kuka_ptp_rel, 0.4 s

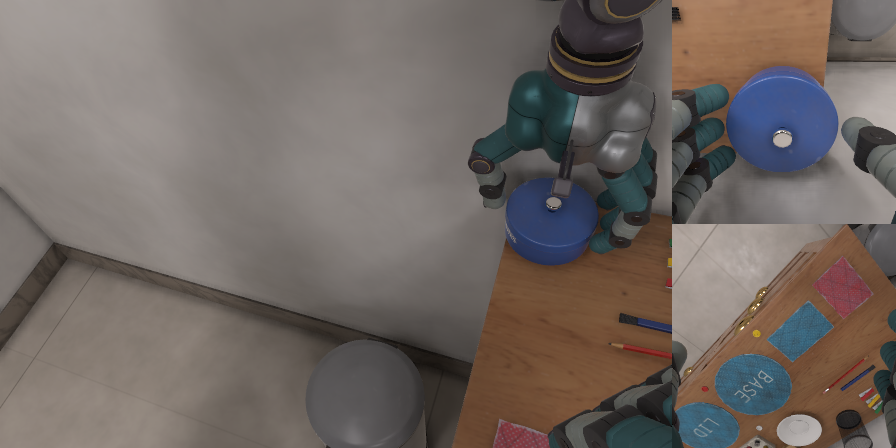R joints 1 32 4 97 -28 55 -70, 699 -218 291, 0 0 -100, 0 100 0, 202, tips 0 -119 232, 37 116 235, 0 116 235, -37 116 235. L joints 8 72 15 51 -41 63 -27, 901 193 65, 1 1 -100, -71 71 1, 124, tips 0 76 231, 37 -67 234, 0 -76 234, -37 -68 234. Torso joints 180. Camera 525 -163 714, 13 59 -80, 90 -40 -15

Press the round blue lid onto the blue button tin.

L: PTP_REL {A1 -0.88, A2 -5.90, A3 0.63, A4 3.62, A5 1.13, A6 2.81, A7 0.56}
L: GRIP(161.2)
L: SET_thumb({thumb_x 0.0, thumb_y 12.4, thumb_z 0.2})
L: SET_index({index_x 0.0, index_y -14.9, index_z 0.3})
L: SET_middle({middle_x 0.0, middle_y -12.7, middle_z 0.3})
L: SET_ring({ring_x 0.0, ring_y -14.6, ring_z 0.2})
